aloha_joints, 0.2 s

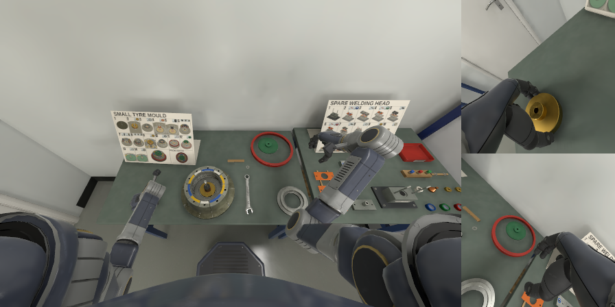R joints 10 23 26 104 16 -98 -40, 469 -342 300, 0 0 -100, 99 17 0, 54, tips 15 12 124, 24 81 126, 6 81 126, -10 40 66, -21 39 60. L joints 97 18 -102 72 -21 -73 103, 352 414 18, 0 0 -100, 0 -100 0, 72, tips 16 -6 124, 24 -93 125, 6 -92 125, -10 -42 56, -22 -41 51. Torso joints 832. Base. Head 0 56. Camera 104 2 831, 56 0 -83, 0 -100 0
[1.691, 0.307, -1.785, 1.249, -0.360, -1.268, 1.792, 0.75, 0.016, -0.006, 0.124, 0.024, -0.093, 0.125, 0.006, -0.092, 0.125, -0.010, -0.042, 0.056, -0.022, -0.041, 0.051, 0.170, 0.410, 0.458, 1.817, 0.277, -1.712, -0.703, 0.56, 0.015, 0.012, 0.124, 0.024, 0.081, 0.126, 0.006, 0.081, 0.126, -0.010, 0.040, 0.066, -0.021, 0.039, 0.060, 0.832, 0.000, 0.000, 0.000, 0.002, 0.972]

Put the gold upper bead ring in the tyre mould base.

[1.679, 0.317, -1.788, 1.256, -0.345, -1.278, 1.794, 0.59, 0.016, -0.040, 0.119, 0.023, -0.077, 0.126, 0.007, -0.076, 0.124, -0.010, -0.043, 0.056, -0.022, -0.041, 0.051, 0.170, 0.411, 0.458, 1.813, 0.277, -1.710, -0.704, 0.57, 0.015, 0.011, 0.125, 0.024, 0.081, 0.125, 0.006, 0.082, 0.126, -0.010, 0.040, 0.065, -0.021, 0.039, 0.060, 0.832, 0.000, 0.000, 0.000, 0.001, 0.972]
